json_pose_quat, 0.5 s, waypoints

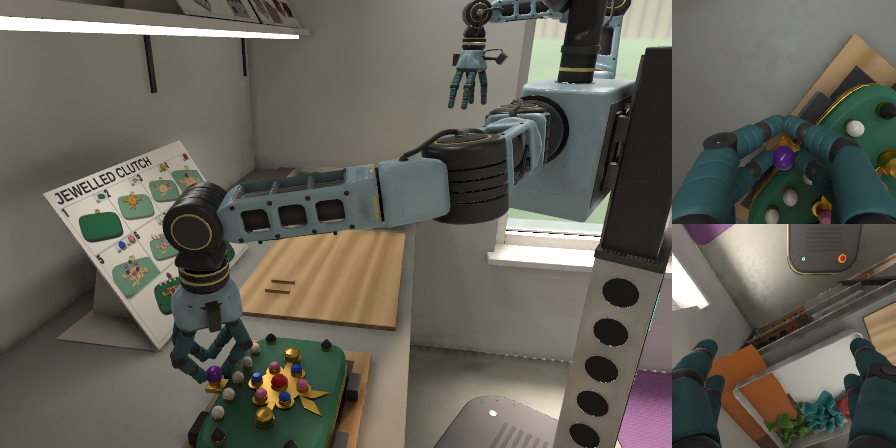R 365 -247 327, 0 0 -100, 0 100 0, 112, tips 19 -66 131, 19 66 131, -19 66 131, -19 -66 131. L 293 697 71, 13 -5 -99, -42 -91 -1, 0, tips 19 5 130, 19 -6 130, -19 -17 131, -19 16 131. Base. Camera -167 1001 476, 58 -73 -36, -78 -62 0
{"right": {"position": [0.365, -0.247, 0.327], "rotation": [0.001, 0.000, -1.000, 0.000], "gripper": 0.112, "thumb": [0.019, -0.066, 0.131], "index": [0.019, 0.066, 0.131], "middle": [-0.019, 0.066, 0.131], "ring": [-0.019, -0.066, 0.131]}, "left": {"position": [0.293, 0.697, 0.071], "rotation": [0.012, 0.974, -0.216, 0.070], "gripper": 0.000, "thumb": [0.019, 0.005, 0.130], "index": [0.019, -0.006, 0.130], "middle": [-0.019, -0.017, 0.131], "ring": [-0.019, 0.016, 0.131]}, "base": [0.000, 0.000, 0.000]}

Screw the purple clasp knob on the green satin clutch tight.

{"right": {"rotation": [0.001, 0.000, -1.000, -0.001]}, "left": {"position": [0.292, 0.696, 0.072], "rotation": [0.014, 0.969, -0.237, 0.069], "thumb": [0.019, 0.008, 0.129], "index": [0.019, -0.005, 0.128], "middle": [-0.019, -0.010, 0.128], "ring": [-0.019, 0.009, 0.128]}}
